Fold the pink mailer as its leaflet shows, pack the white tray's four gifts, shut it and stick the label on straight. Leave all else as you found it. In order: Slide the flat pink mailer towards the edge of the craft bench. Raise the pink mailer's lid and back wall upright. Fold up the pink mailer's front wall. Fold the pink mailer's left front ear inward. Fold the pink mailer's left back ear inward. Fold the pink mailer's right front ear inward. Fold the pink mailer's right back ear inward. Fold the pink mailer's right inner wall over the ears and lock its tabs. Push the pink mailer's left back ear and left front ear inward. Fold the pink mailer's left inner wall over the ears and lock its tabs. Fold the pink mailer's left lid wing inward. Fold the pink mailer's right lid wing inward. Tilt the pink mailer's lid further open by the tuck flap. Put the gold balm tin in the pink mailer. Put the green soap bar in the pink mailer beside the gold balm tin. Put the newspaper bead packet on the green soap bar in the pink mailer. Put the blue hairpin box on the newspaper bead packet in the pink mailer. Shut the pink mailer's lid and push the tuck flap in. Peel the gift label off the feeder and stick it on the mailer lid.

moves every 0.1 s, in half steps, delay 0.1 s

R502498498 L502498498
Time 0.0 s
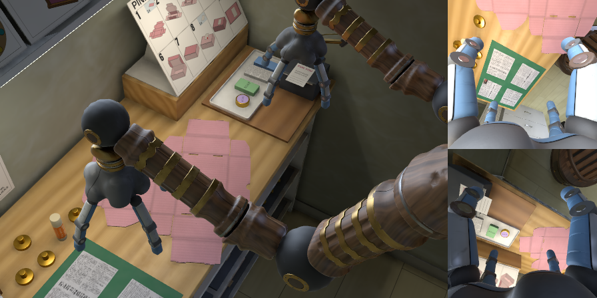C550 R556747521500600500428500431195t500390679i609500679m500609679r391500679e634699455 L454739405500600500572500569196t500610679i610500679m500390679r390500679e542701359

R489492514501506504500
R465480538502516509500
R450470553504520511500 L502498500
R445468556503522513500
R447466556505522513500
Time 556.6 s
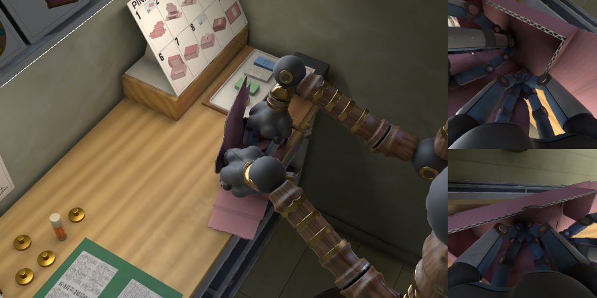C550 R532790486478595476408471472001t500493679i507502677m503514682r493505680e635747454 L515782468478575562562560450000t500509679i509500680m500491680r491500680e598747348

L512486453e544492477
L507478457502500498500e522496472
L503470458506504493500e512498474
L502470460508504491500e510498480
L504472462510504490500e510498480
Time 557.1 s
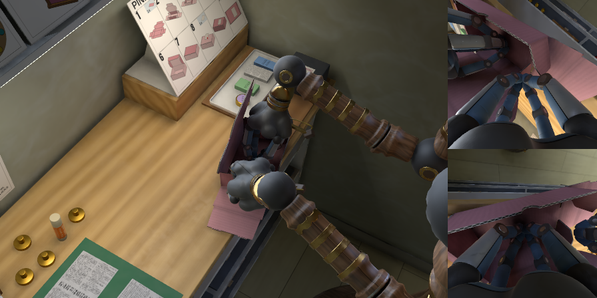C550 R532790486478595476408471472001t500493678i507502677m503514682r493505680e635748454 L519777456479574564563560451000t500510679i509500680m500491680r491500680e608746342

L513480460511506488500e513496476
L519490457511506488500e523492476
L523498458508506490500e526490473
L527500461508506490500e524490466
L528506465508506490500e527490471
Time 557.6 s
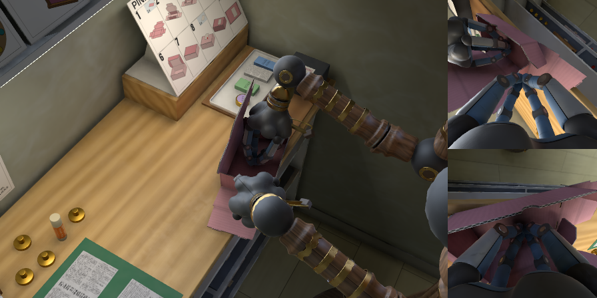C550 R532790486478595476408471472001t500493679i507502677m503514682r493505680e635747454 L523772444489569572567559454000t500510679i509500680m500491680r491500680e614744335

L529512471506504493500e533488478
L531526480503502495500
L530538486503502497500
L520530492
hold
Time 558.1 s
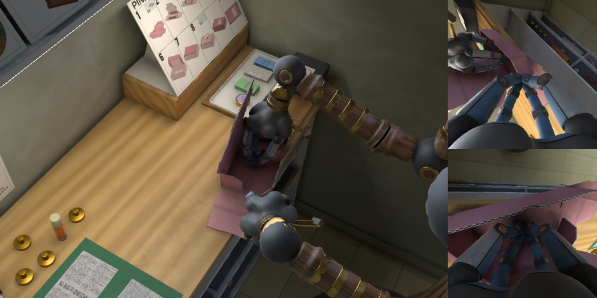C550 R532790486478595476408471472001t500493678i507502677m503514682r493505680e635747454 L532777436495565576569557455000t500510679i509500680m500491680r491500680e623740329

hold
hold
hold
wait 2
L497504505
L495504505
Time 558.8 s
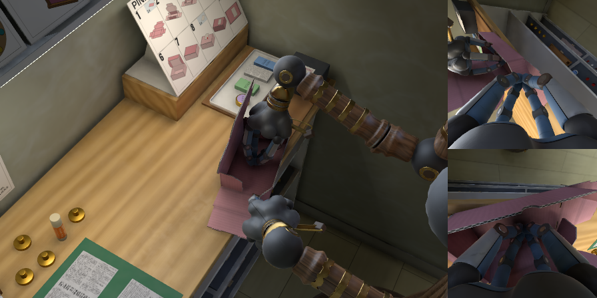C550 R532790486478595476408471472001t500493678i507502677m503514682r493505680e635747454 L533778436496565576569557455000t500510679i509500680m500491680r491500680e624740329

hold
hold
L515512505
L527522510
L517526514
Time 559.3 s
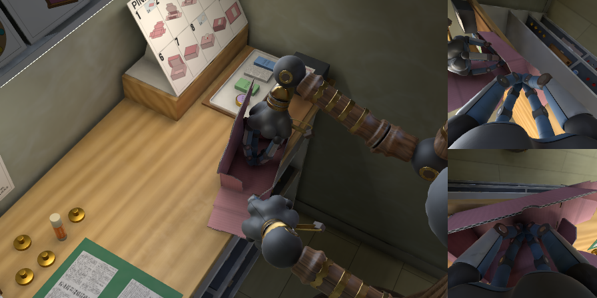C550 R532790486478595476408471472001t500493679i507502677m503514682r493505680e635747454 L534780437496565576569557455000t500510679i509500680m500491680r491500680e624739328

L502524519
L486516519498502500500
L473504521498504500500
L470498524496508501500
L472496527494510501500
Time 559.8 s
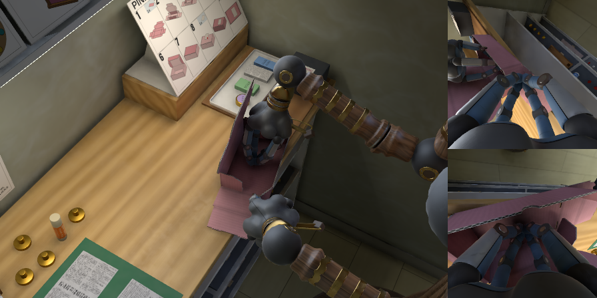C550 R532790486478595476408471472001t500493678i507502677m503514682r493505680e635747454 L533784441497565576568557454000t500510679i509500680m500491680r491500680e621741330

L477498530492510500500
L483498533492512500500
L486496536490516500500
L490498539487518501500
L494498540487518501500
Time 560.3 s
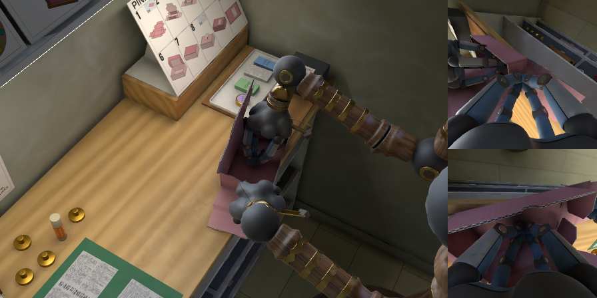C550 R532790486478595476408471472001t500493678i507502677m503514682r493505680e635747454 L528783449505571571562553442000t500510679i509500680m500491680r491500680e605746336

L500500539488518499500
L504498538490516500500
L511498535491514502500
L519500535492512500500
L520502529494508501500
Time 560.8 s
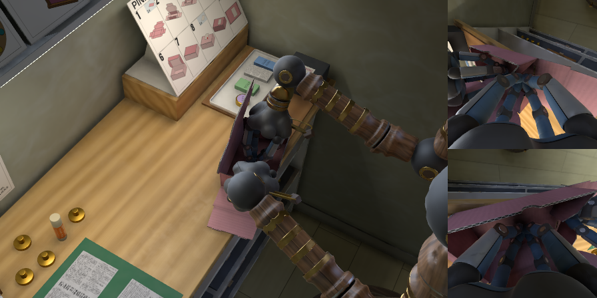C550 R532790486478595476408471472001t500493678i507502677m503514682r493505680e635747454 L529783459514577562551548428000t500510679i509500680m500491680r491500680e590748343

L513502517
L503500505500502500500
L484492486
L470484469
L472480457504498499500
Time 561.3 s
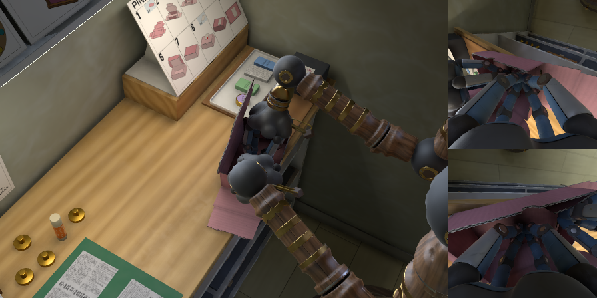C550 R532790486478595476408471472001t500493678i507502677m503514682r493505680e635747454 L530782461517579559548546425000t500510679i509500680m500491680r491500680e587748345

L480478451509496498500
L487480446513492497500
L489484445517490495500
L492494443524488495500
L494504443526488493500
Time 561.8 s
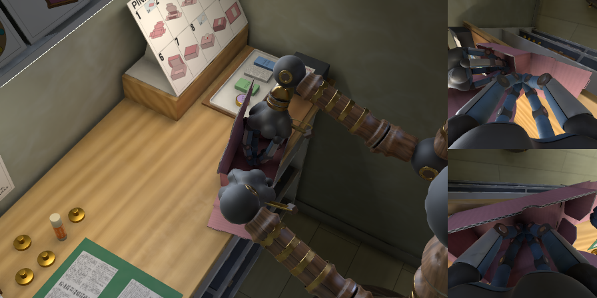C550 R532790486478595476408471472001t500493678i507502677m503514682r493505680e635747454 L525777447515572567553552433000t500510679i509500680m500491680r491500680e596748340

L496508442526488493500
L496508442528488494500
L496510442526488493500
L496512444524488493500e541488478
L495516446522490494500e533490478
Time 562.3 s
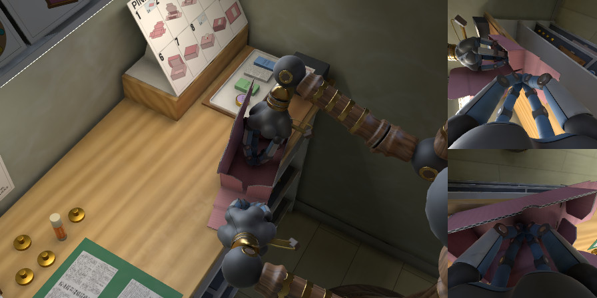C550 R532790486478595476408471472001t500493678i507502677m503514682r493505680e635747454 L523777431510552585563563454000t500510679i509500680m500491680r491500680e613744334

L495522446517490495500e528490485
L497528448517490495500e523490487
L500528453517492495500e517494489
L500518471
hold
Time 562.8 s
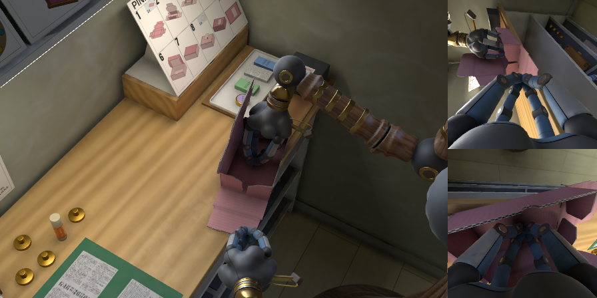C550 R532790486478595476408471472001t500493678i507502677m503514682r493505680e635748454 L523782416504535593569566472000t500510679i509500680m500491680r491500680e620741330

hold
hold
R497526505494496501500 L502522492514498501500e499498494
R497526505490490500500 L502542482527496500500e495500497
R497526505490490500500 L501552484531494498500
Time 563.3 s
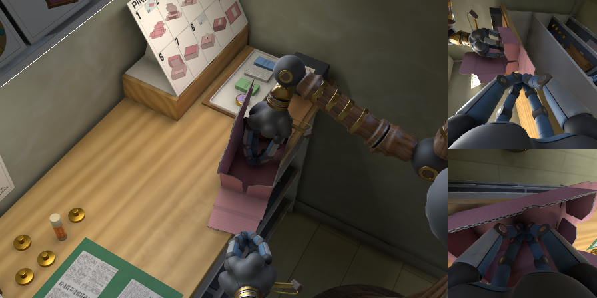C550 R532790486478594474409471471001t500493678i507502677m503514682r493505680e635747455 L523785415503531595569568476000t500510679i509500680m500491680r491500680e620741329

R497526505490490500500 L500552492531494500500
R497526505487488501500 L502556500529494500500
R497526505487488501500 L500558508523494499500
R497526503489490502500 L504552519516496499500
R497526503490490500500 L506538532512498501500
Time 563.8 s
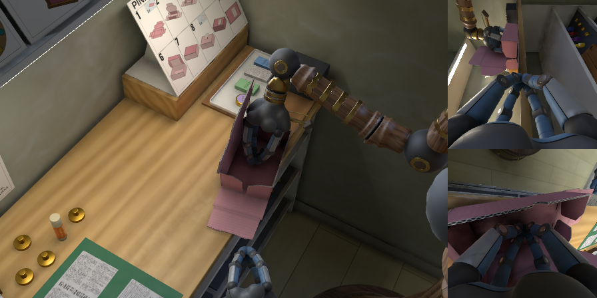C550 R532790487481590462413467465001t500493678i507502677m503514682r493505680e631746461 L523798413498503600571571500000t500510679i509500680m500491680r491500680e613744333

L503522546
L499508553500500500500
R498526498500500500500 L500488539
L502474519
L500468508
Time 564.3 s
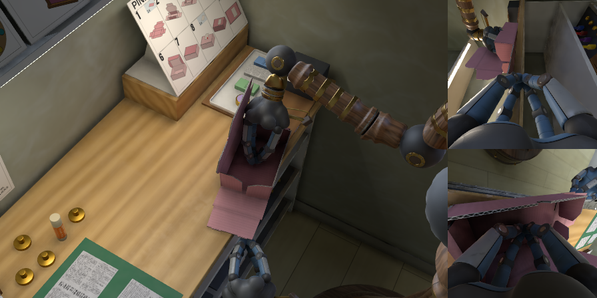C550 R532790487483588456414465462001t500493678i507503677m503514682r493505680e629746463 L524802424497497600570571505000t500510679i509500680m500491680r491500680e608745336

L498468508
L496468507496500499500
L494468507492502498500
L494468507490504500500
L492468509490504500500
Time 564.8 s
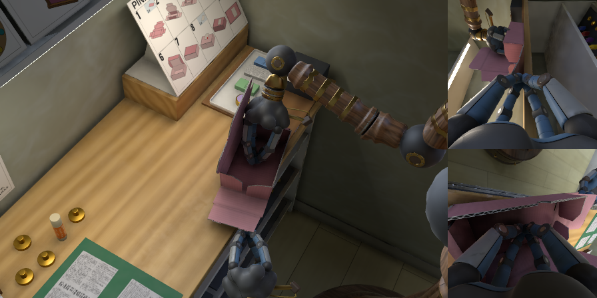C550 R532790487483588456414465462001t500493678i507503677m503514682r493505680e629746463 L523794426498501600571571501000t500510679i509501680m500491680r491500680e613744334

L492470510488506499500
L491470512488508499500
L491470514487510501500
L492472517485512501500
L492474521485512501500
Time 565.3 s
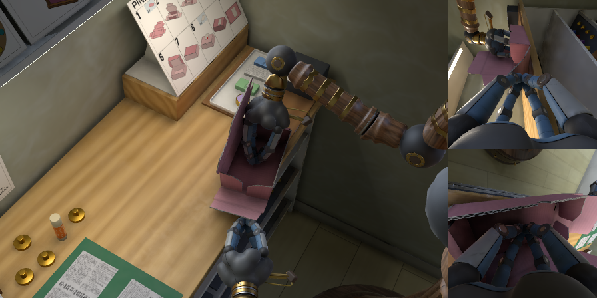C550 R532790487483588456414465462001t500493678i507503677m503514682r493505680e629746463 L522785428504512599570571488000t500510679i509500680m500491680r491500680e613744332

L491478523485512501500t500477484i464500473m500536473r536500473
L492484521489512502500t500488490i478500483m500522483r521500485
L494490517493510503500t500509497i505499494m500495494r493500497
L495494513495510503500t500525501i525499498m500481497r476499500
L495496513495510503500t500520501i527499501m500476500r473499500
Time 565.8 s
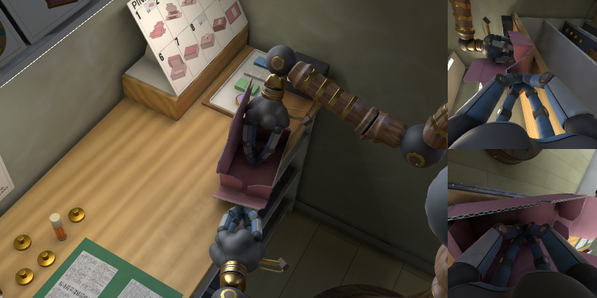C550 R532790487483588456414465462001t500493678i507503677m503514682r493505680e629746463 L520780433514523596567570473003t500513678i510501678m500490678r490501679e606745333

L495496513495510503500t500517501i529499503m500477503
L495494513495510503500i521499502
L497496514495510505500i515499501
L497496516495510505500
L495496515495510503500i504500501
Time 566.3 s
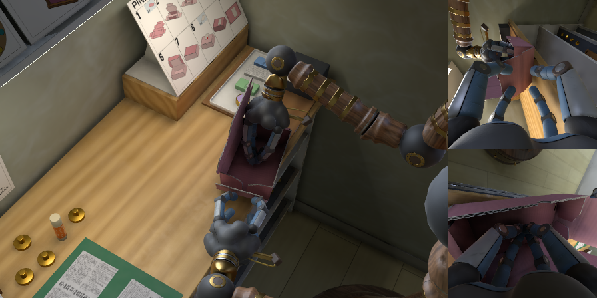C550 R532790487483588456414465462001t500493678i507503677m503514682r493505680e630746463 L519779436523528593561571464054t500537679i543500678m500464679r464500679e599747335

L495496513495510503500i501500501
Li498500501
Li496499500
Li495499500
Li495499500
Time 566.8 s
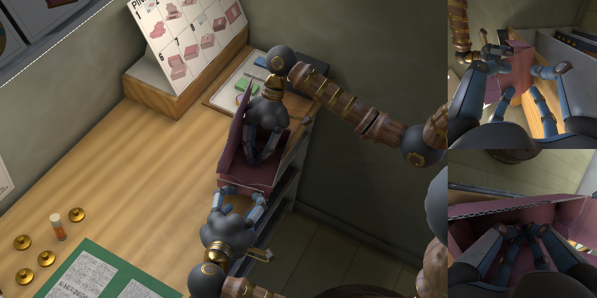C550 R532790487483588456414465462001t500493678i507503677m503514682r493505680e630746463 L518779438528531591557571458055t500537679i544500679m500463679r463500679e595748337

Li496499500
Li496499500
L499500504
L502496511i498500500
L506490522500500502500
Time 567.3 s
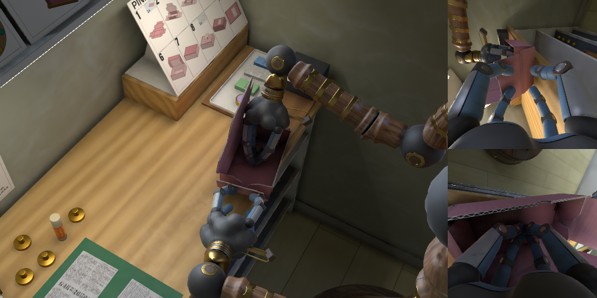C550 R532790487483588456414465462001t500493678i507503677m503514682r493505680e630746463 L518779439528531591557571458054t500537679i537499679m500464678r463500679e595748337

L507488526i500501500m500499501
L507488526502500502500
L506490528499500504500
L506490528497500503500
L508494528495500505500
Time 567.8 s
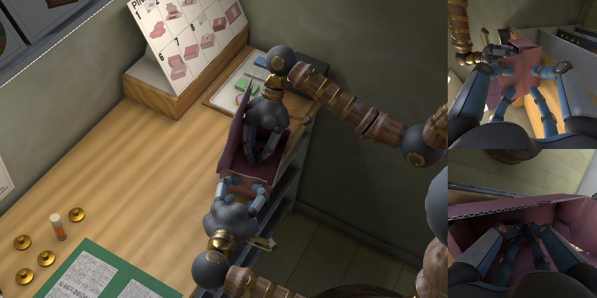C550 R532790487483588456414465462001t500493678i507503677m503514682r493505680e630746463 L520776445527532591555572458053t500537679i536500679m500464679r463500679e594748337

L510496531495500505500
L510500531493498505500m500498501
L506502528493498505500
L507502526488498508500
L508502522482498508500
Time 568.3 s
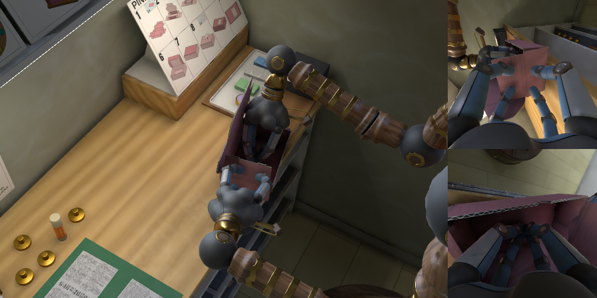C550 R532790487483588456414465462001t500493678i507503677m503514682r493505680e630746463 L522775453525538589552572455055t500537679i536500679m500463679r463500679e594748338

L506504518476498507500m500500499
L507504516476496507500m500501499
L505504515476496509500i501500501
L505506513476496509500
L504504511476496509500i502499502
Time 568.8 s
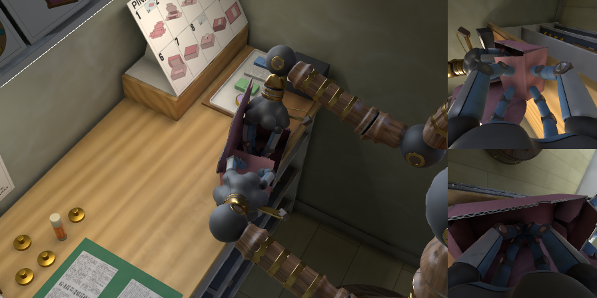C550 R532790487483588456414465462001t500493678i507503677m503514682r493505680e629746463 L524776456520557580548566442055t500537679i536500678m500463679r463500679e592748339

L504504509474498509500
L502504509473498511500
L502506509476496509500
L501504504484496507500
hold
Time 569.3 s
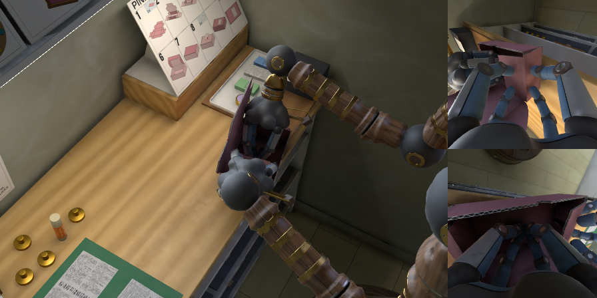C550 R532790487483588456414465462001t500493678i507503677m503514682r493505680e629746463 L524777458512574566545555429055t500537679i537499679m500463679r463500679e588748342

Li502501501
hold
hold
L501504504494500501500i502502500
L503506507485500503500
L503508507483498505500
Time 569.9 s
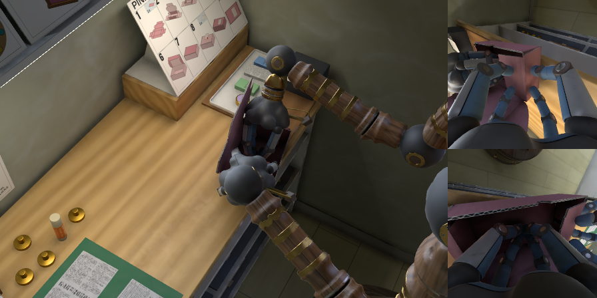C550 R532790487483588456414465462001t500493678i507503677m503514682r493505680e630746463 L524777458510577563544553428055t500537679i537499679m500463679r463500679e587748343

L503508507483498505500
L503508505483498505500i501502501
L503510503483498503500
L502512502485498501500
L501516504487498501500
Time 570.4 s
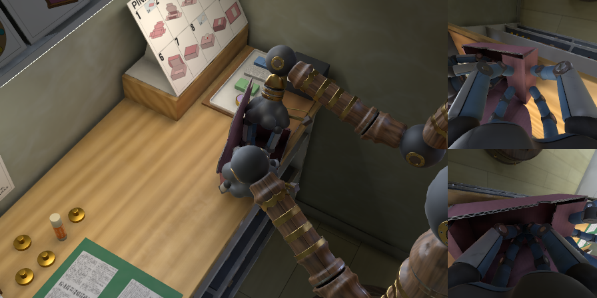C550 R532790487483588456414465462001t500493678i507503677m503514682r493505680e630746463 L525778459507586550544542421055t500537679i537499679m500463679r463500679e582748347

L500518502492500500500
L498520500i501503501
L498520498498500498500
L500518498
L500512498i499504500
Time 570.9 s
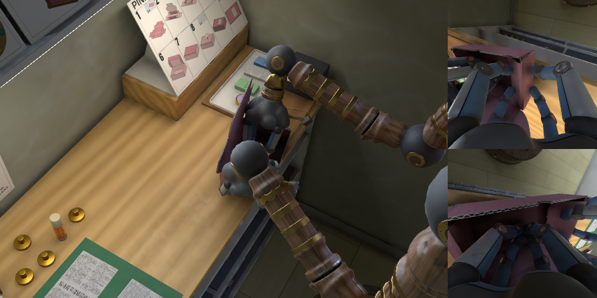C550 R532790487483588456414465462001t500493678i507503677m503514682r493505680e630746463 L525783459507589545545537419055t500537679i539499680m500463679r463500679e580748349

L500506498500500500500i498504499
hold
Li498504499
Li498504499
R498524498 Li497504499
